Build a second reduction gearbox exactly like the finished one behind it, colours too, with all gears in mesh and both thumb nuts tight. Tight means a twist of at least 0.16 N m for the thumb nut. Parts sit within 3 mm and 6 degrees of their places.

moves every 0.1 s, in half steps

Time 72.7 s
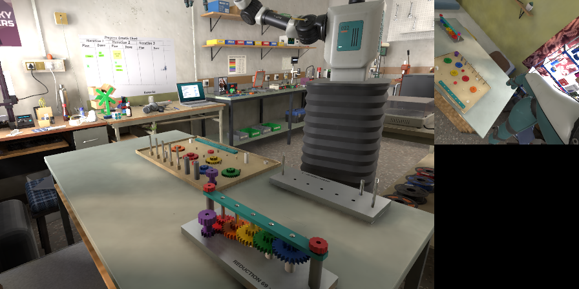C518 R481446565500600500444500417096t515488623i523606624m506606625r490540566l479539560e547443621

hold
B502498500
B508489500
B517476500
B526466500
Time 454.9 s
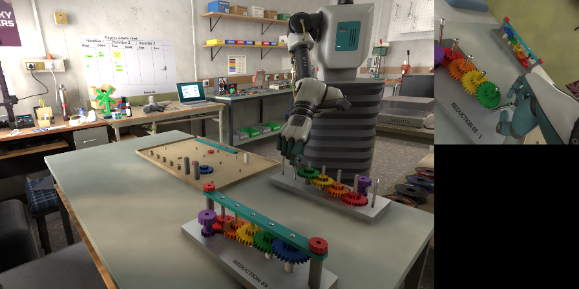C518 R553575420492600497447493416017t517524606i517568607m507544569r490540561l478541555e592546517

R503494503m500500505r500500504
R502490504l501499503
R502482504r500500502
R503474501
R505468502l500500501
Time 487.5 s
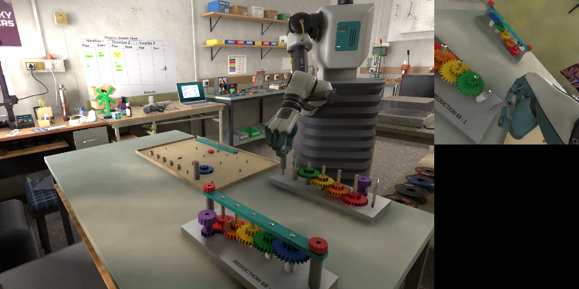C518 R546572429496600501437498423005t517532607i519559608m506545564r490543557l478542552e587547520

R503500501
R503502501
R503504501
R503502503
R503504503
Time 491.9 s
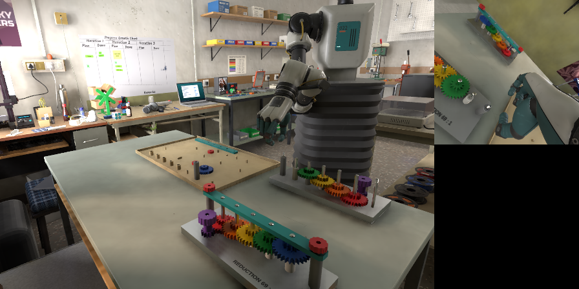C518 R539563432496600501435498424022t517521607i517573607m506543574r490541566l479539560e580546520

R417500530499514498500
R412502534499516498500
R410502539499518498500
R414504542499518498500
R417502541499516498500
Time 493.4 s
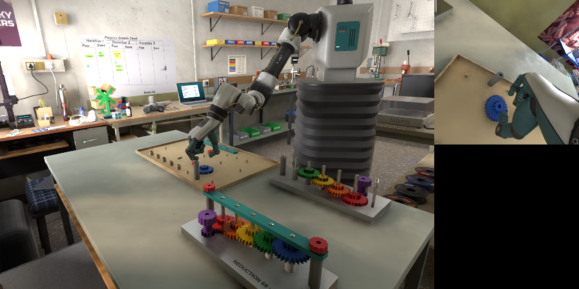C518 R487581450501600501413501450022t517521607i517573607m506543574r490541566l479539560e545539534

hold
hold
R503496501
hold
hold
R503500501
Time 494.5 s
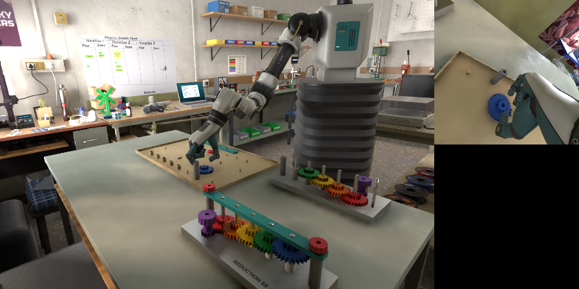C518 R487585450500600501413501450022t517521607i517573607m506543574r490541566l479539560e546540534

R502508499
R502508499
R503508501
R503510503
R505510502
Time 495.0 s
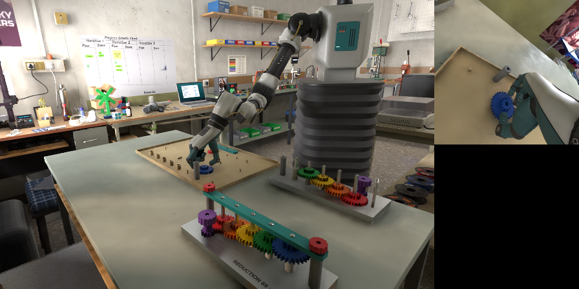C518 R487588450501600501413501450022t517521607i517573607m506543574r490541566l479539560e547540533

R504506500
R502506499
R502506499
R503504501
R503496501i499500501
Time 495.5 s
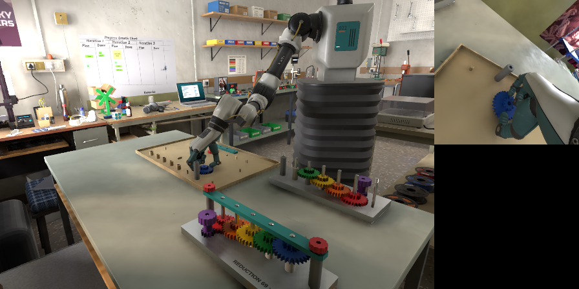C518 R487590449500600500413500450022t516521606i517573607m506543574r490541566l479539560e548540533

hold
Ri499501501
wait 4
Rt501505500i501495501
Ri501495500
Ri501495500
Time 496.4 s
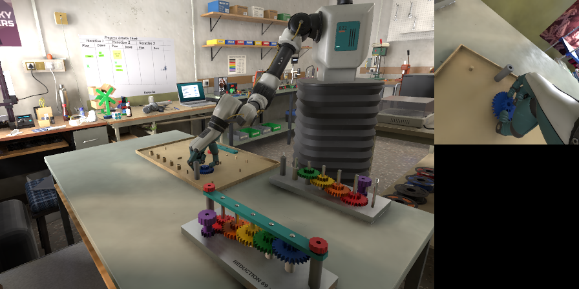C518 R487589449500600500413501450016t517525607i517568608m506543574r490541566l479539560e548540533

Rt500502500i500495500
Ri500495500
Rt499497500
Rt500499500i500499500
Rt500503499i500498499m500500499r500500499l500500499
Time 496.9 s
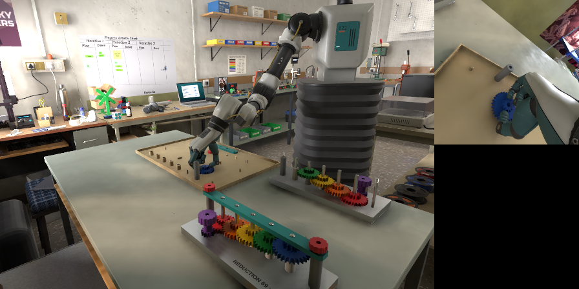C518 R487589449500600501413501450015t517524607i518564607m506543574r490541566l479539560e548540533

R503498501t501505498i501497498m500500497r500500497l501500497
hold
Rt501504499i501495499m500500497r500500497
Rt500504499m500500497r500500497l501500498
Rm500500497l500500498
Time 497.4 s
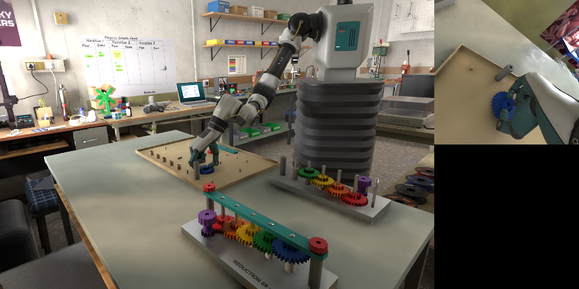C518 R487589449500600500413500450012t518527607i518564608m506543569r490540561l479539556e548540533

Rm500500497r500500497l500500498
Rm500500497r500501497l500500498
hold
Rm500500497r500501497l500501498
hold
hold
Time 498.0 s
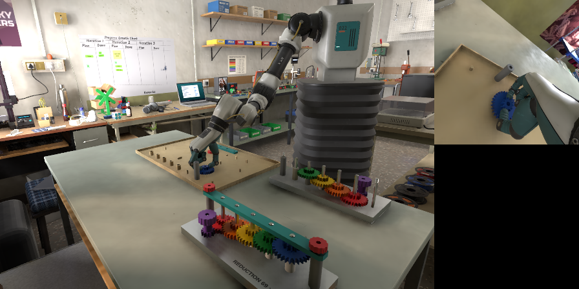C518 R487589449500600500413500450011t518528607i518564608m506544564r490541557l479540552e548540533

Rm500501498r500501499l500501499
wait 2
R503498501
R503496501
R503494501
R503492501
R503488501
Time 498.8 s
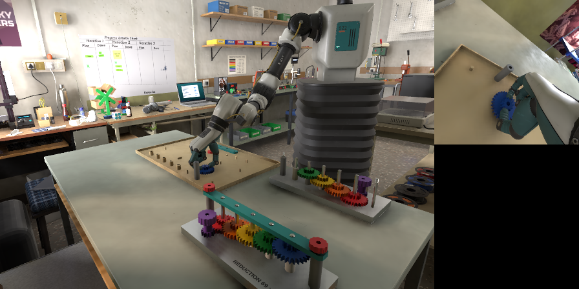C518 R488589449500600501413501450012t518528607i518564608m506545563r490542556l478541551e548540533

R502484499
R502480499
R504476498
R506466500
R509458501
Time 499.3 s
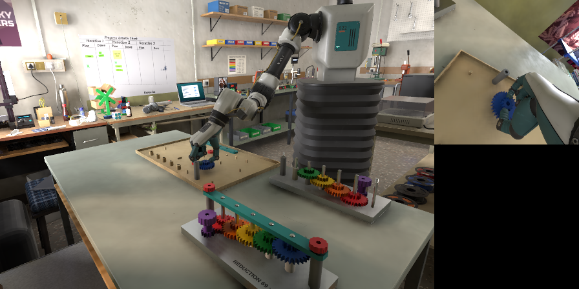C518 R488583449500600500413500450012t518528607i518564608m506545563r490542556l478541551e547540533

R518452497
R530450494
R541448490
R545446488500498500500
R548446485500494500500t499502498i501494497r500501499l500501499
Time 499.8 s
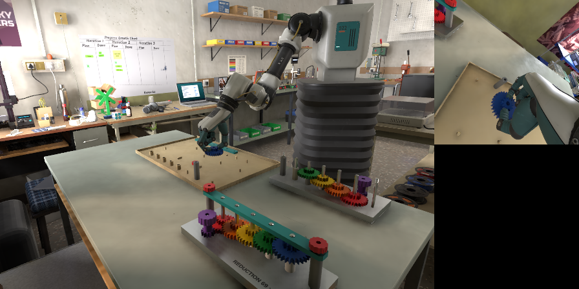C518 R496571447500600500414500450012t518528607i518564608m506545563r490542556l478541551e548540533

R550448484497488499500
R555454482497486499500
R561460479497484499500
R565472475497484499500
R565480475497484499500
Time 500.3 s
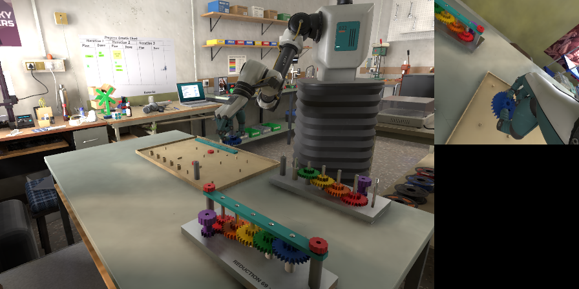C518 R511562441501600498421499439012t517528607i518564608m506545563r490543555l478542550e554542529

R567488473497484499500
R567492473497484499500
R567494473497484499500
R567496474497486499500
R569496474497486499500
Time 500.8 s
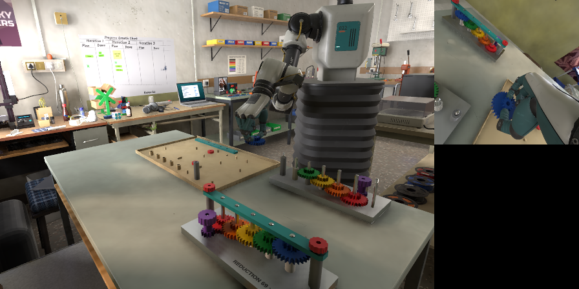C518 R528561434502600496430499429012t517528607i518564608m506545563r490543555l478542550e566545523

R570496471497484497500
R568494472497484497500
R565496473497484499500
R562496472497484499500
R561498470497486499500
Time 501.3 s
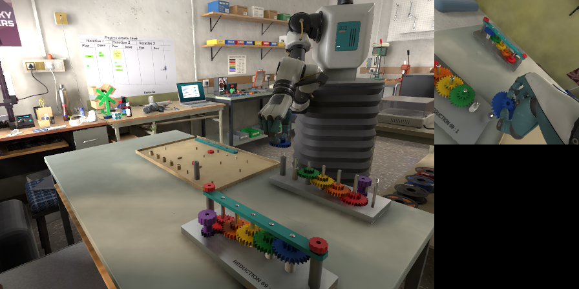C518 R544561426504600494441498420012t517528607i518564608m506545563r490543555l478542550e579546518

R558504474497490499500
R552514479
R536522487
R519526494
R508522499
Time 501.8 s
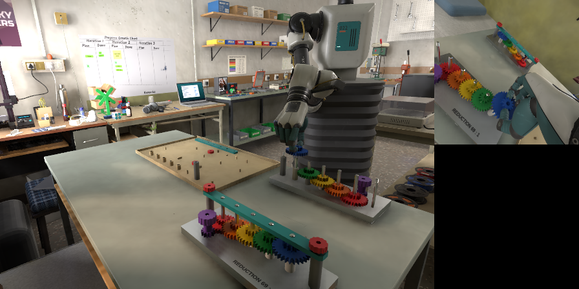C518 R553566421505600494443498418012t517528607i518564608m506545563r490543555l478542550e588545516

R504514498
hold
hold
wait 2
R502498504
R501498502501500497500
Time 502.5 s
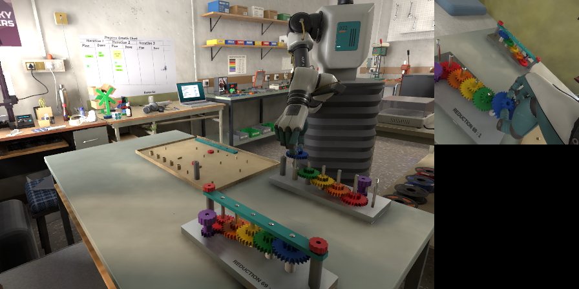C518 R553568421505600494443498418012t517528607i518564608m506545563r490543555l478542550e588545516

R499498503500502496500
R501498502500502496500
R501500502500500496500
R501500502
R501500502
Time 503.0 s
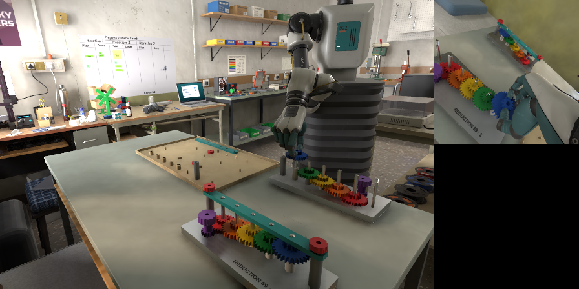C518 R553568421509599494442500418012t517528607i518564608m506545563r490543555l478542550e587545516

R503502501
R504502500
R503502501
R503504503
R502504504
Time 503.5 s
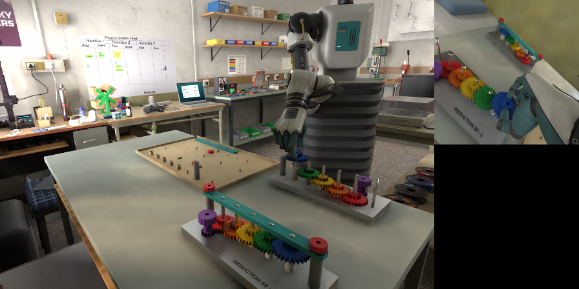C518 R553570421509599494443500418012t517528607i518564608m506545563r490543555l478542550e587546517

R502506504
R501506502
R503508501
R503506501
R503504501
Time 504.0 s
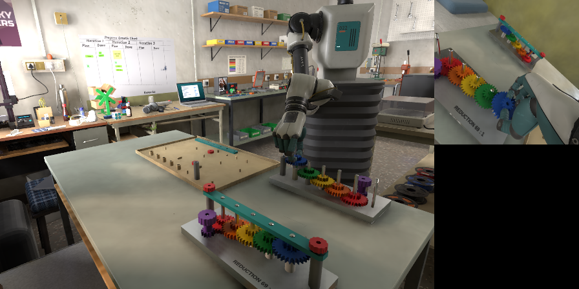C518 R553573421509599494443500418012t517528607i518564608m506545563r490543555l478542550e587546518

hold
R503498501
R503498501
hold
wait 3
R501496502
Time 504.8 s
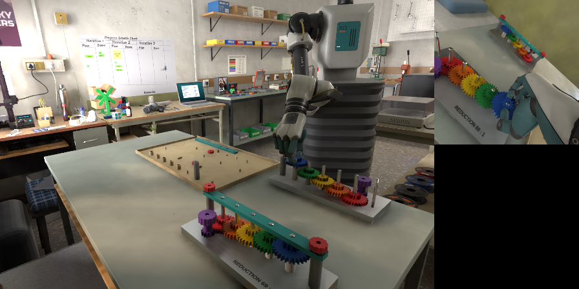C518 R553573421509599494443500418012t517528607i518564608m506545563r490543555l478542550e587546518

R501494502500502500500
hold
R503496501
R500500500
hold
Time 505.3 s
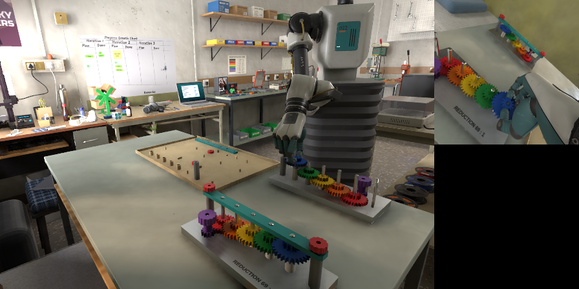C518 R553573421509599494442500419012t517528607i518564608m506545563r490543555l478542550e587546518

R500500500t499502499i501494497
R503502501
R503504501
R503504503
R502502504
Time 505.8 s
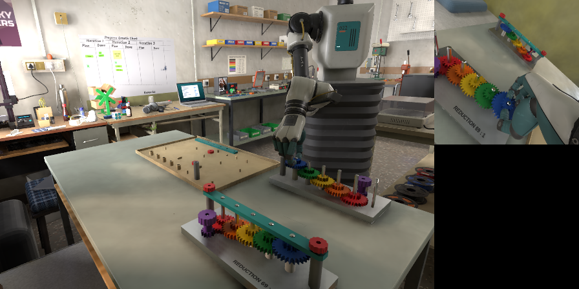C518 R553575421509599494442500419012t517528607i518564608m506545563r490543555l478542550e587546518

R502502504
R503504501
R503504501
R503504501
hold
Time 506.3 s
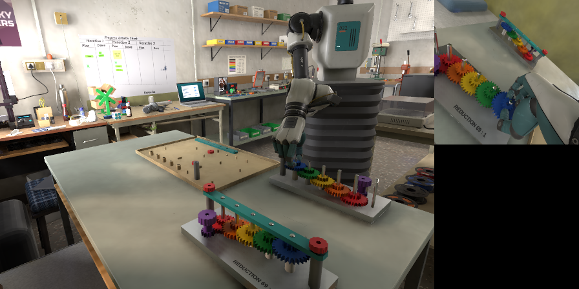C518 R553576421509599494442500419012t517528607i518564608m506545563r490543555l478542550e587546518

R503500501
hold
hold
R503498503t500501500i501497499
Rt500500501i500499500
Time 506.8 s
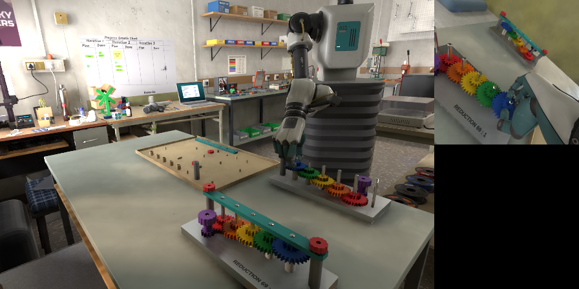C518 R553576421509599494442500419012t517528607i518564608m506545563r490543555l478542550e587546518

R503492503t500498500i500502500
R503484501t499495501i499504500
R500472500t499495500i499504500
R498462501i500504500m500500501r500499501l500500501
R501456502t501500499i500503500m500499506r500498504l500498504
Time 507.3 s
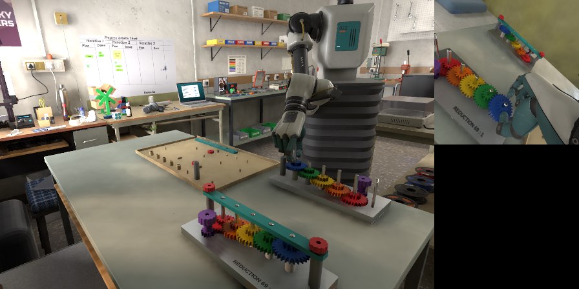C518 R553571421509599494442500419020t516522607i517569608m506544563r490542556l478542551e587546518

R503456501m500499508r500497505l501497504
R503464501m500499507r500499506l500499503
R503478501i499500500m500500506l501498503
R503488501r500500502l501498503
Rr500500502l501499503
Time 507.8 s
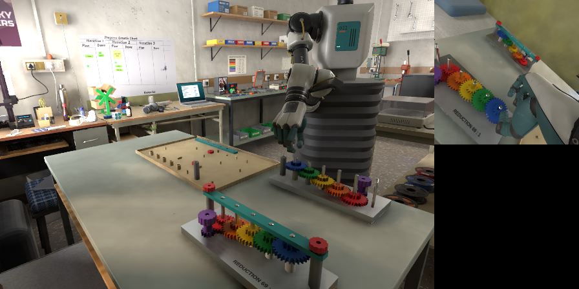C518 R553566421509599494442500419019t517523607i517571608m506543573r490540563l479538557e587545515

Rm500500501r500500502
Rr500500502
Rr500500502l500500501
R499496503t500502499i500498499l500501501
R493492505t500504499i501496499m500500498r500500499l500501499
R483488505t500501500i500499500m500501500r500500501l500500501
R471482508t500503499i500497499m500500499r500500499l500500499
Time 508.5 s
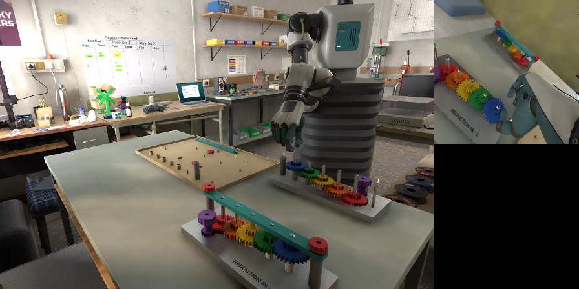C518 R551565422509599494442500419015t517526606i517568607m506543573r490540565l479539558e585545516

R456480509501502502500t500499501i500501501m500500501r500500501l500500501
R443482515502506504500m500500501l500500501
R431488517502510504500
R421494519503510503500
R415500520503510503500
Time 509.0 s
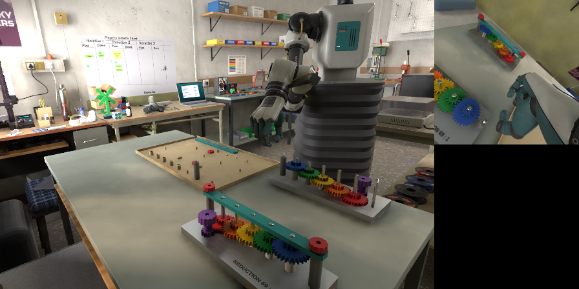C518 R535562425506600495437500422016t517525607i517569608m506544574r490540566l479539560e572544517

R413502519503512503500
R412504517502512504500
R414500512502510504500
R412500512503510503500
R411502515504512505500
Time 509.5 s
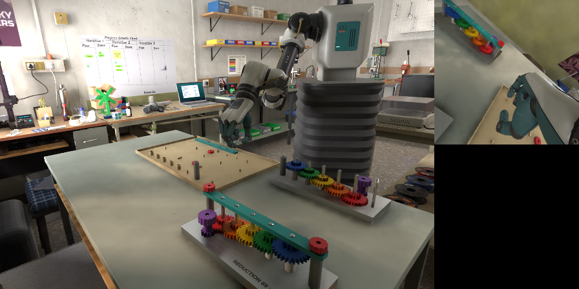C518 R512564429504600498430501428016t517525607i517569608m506544574r490540566l479539560e556539519

R410506518502512506500
R413508519502510504500
R416510517502510504500
R424516516502510504500
R441524515502506504500
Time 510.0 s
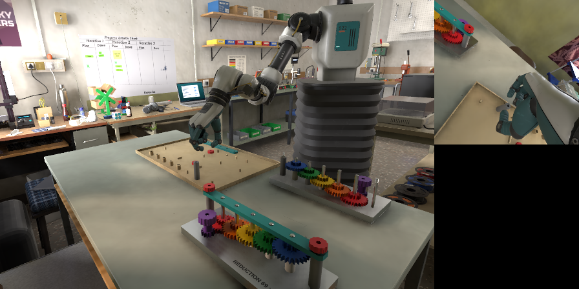C518 R489567433501600500424501435016t517525607i517569608m506544574r490540566l479539560e546533519

R456524514
R470520510
R483510507
R493504505
hold
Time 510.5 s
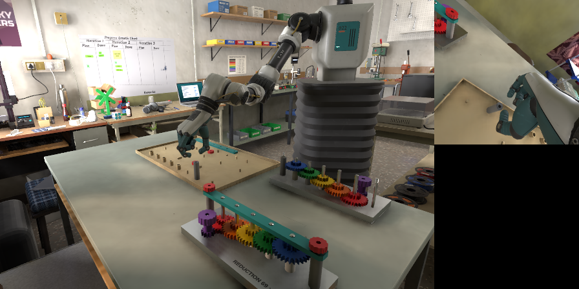C518 R481572435500600500423500436016t517525607i517569608m506544574r490540566l479539560e543531519

R501498502500502500500
R503496501
hold
hold
hold
R504498500
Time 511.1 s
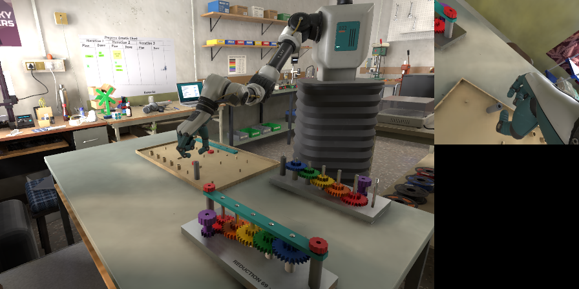C518 R481572435500600500423500436016t517525607i517569608m506544574r490540566l479539560e543531519

R504502500
R504506500
R505510502
R505514502
R505518502
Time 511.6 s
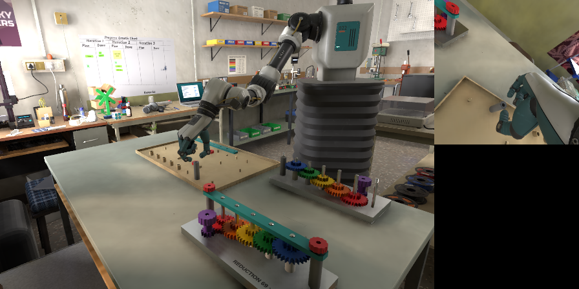C518 R482576435500600500423500436016t517525607i517569608m506544574r490540566l479539560e544531519

R505518502
R503516503
R503510501
R503506501
hold
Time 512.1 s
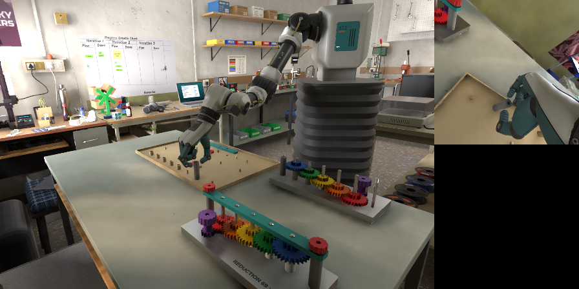C518 R482580435500600500423500436016t517525607i517569608m506544574r490540566l479539560e545532518

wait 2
Rt500505500i500495500
hold
Ri500495500
Ri501494500
hold
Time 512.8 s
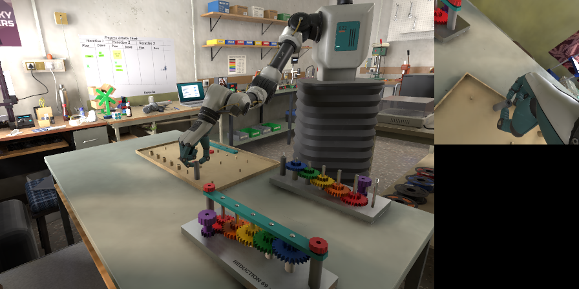C518 R482580435500600500423500436008t517530607i518563608m506544574r490540566l479539560e546532518

Rt501502500i501494500
Ri500499499
Rt500501498i500498498l500500499
Rt500502498i501497498m500500497r500500497l501500497
Ri501496498
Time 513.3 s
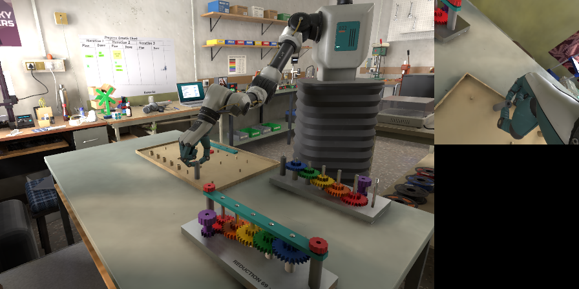C518 R482580435500600500423500436006t517531606i518560608m506544573r490540565l479539559e545532518

Rt500503499i500495499m500500497r500500497
Ri500495498m500500497r500500497l500500497
Rm500500497
Rm500500497r500500497
Rm500500497r500500497l500501498
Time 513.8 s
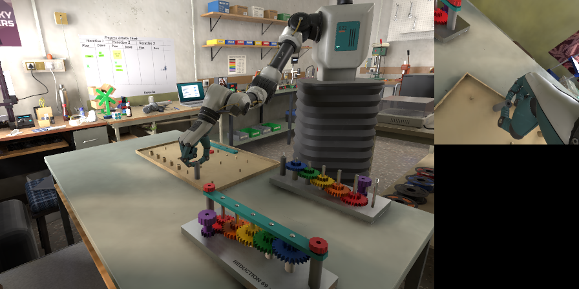C518 R482580435500600500423500436005t518532606i518560608m506544568r490540561l479539554e545532518

Ri501494497m500500497
hold
Rm500501497r499501498l500501499
hold
hold
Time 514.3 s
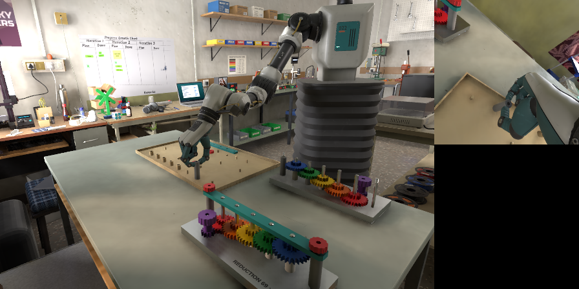C518 R482580435500600500423500436005t518532606i518560608m506545564r490541557l478541552e545532518

R501494502r500502499l500501499
hold
R501490502
R503488501
R503486501
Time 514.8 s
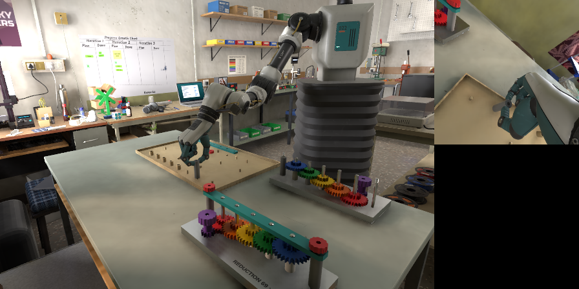C518 R482579435500600500423500436005t518532606i518560608m506545563r490543557l478542551e545532518

R503484503
R503480503
R505474502
R504464500
R504456500
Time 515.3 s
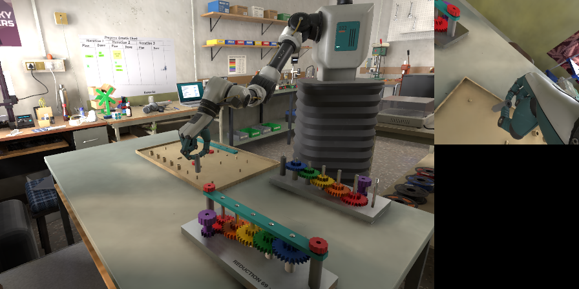C518 R483573435500600500423500436005t518532606i518559608m506545563r490543557l478542551e544532519

R508448499
R517448495500498500500
R533448486500496500500
R549452478500492500500
R558458474500492500500
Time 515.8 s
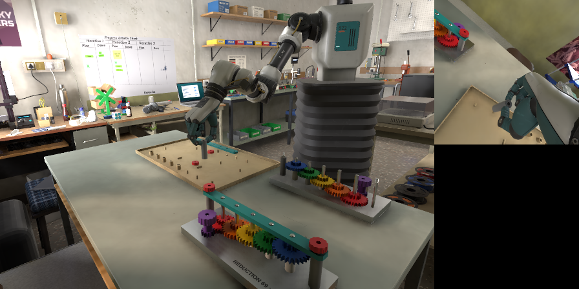C518 R490561431500600500425500434005t518532606i518559608m506545563r490543557l478542551e545531517

R562462472500492500500
R567468473500492500500
R568472472500490500500
R568476472500490500500
R568480472500492500500
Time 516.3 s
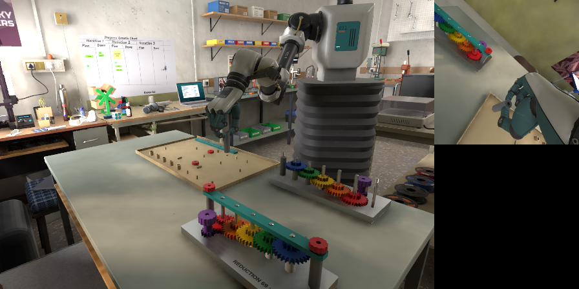C518 R506555423500600500431500428005t518532606i518559608m506545563r490543557l478542551e554533511

R567486473500492500500
R568490472502492499500
R568494470500492500500
R566498471500492500500
R565500473500492500500
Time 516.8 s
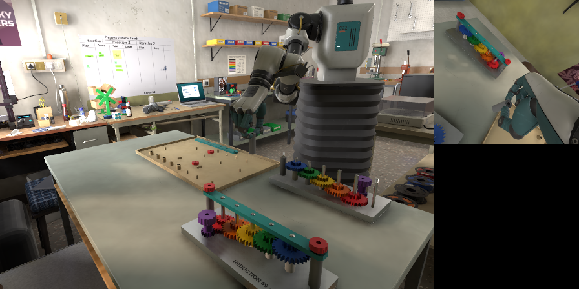C518 R523554416500600501436500423005t518532606i518559608m506545563r490543557l478542551e566533505

R566496471500492500500
R568496470500492500500
R568496470500490500500
R566498471500490500500
R566496471498492501500
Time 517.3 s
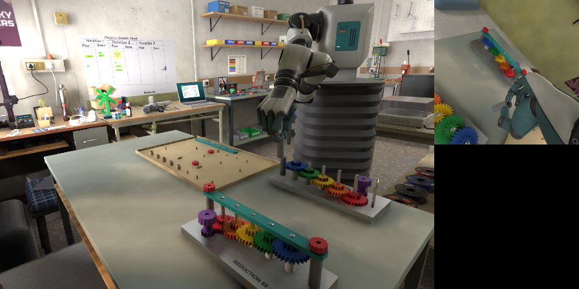C518 R540554407500600501442500419005t518532606i518559608m506545563r490543557l478542551e577532499

R568498470500492500500
R567498468500492500500
R561496470
R555494475
R546496481
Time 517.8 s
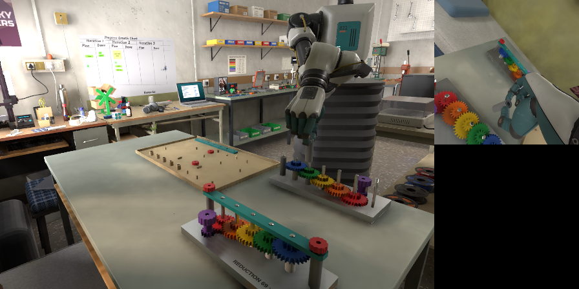C518 R555554400500600501445500416005t518532606i518559608m506545563r490543557l478542551e588528494

R534496484
R522496491t498502499
R516496496
hold
R504496500
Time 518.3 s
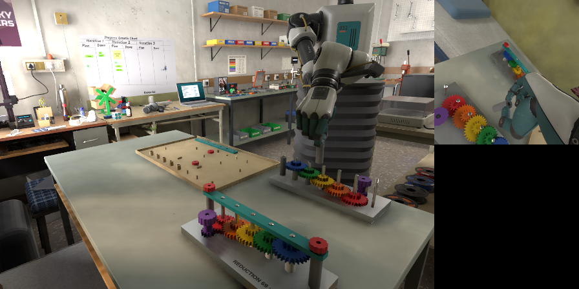C518 R559554398500600501445500416005t516532607i518559608m506545563r490543557l478542551e591526493

hold
hold
B502503505
B508510519
B515518534
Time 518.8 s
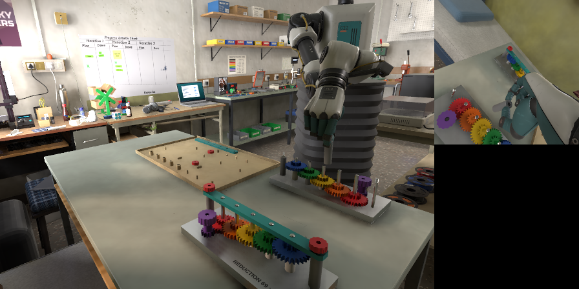C518 R566554393500600500448500414005t516532607i518559608m506545563r490543557l478542551e594526490

B518522541
B515519534
B508510517
hold
hold
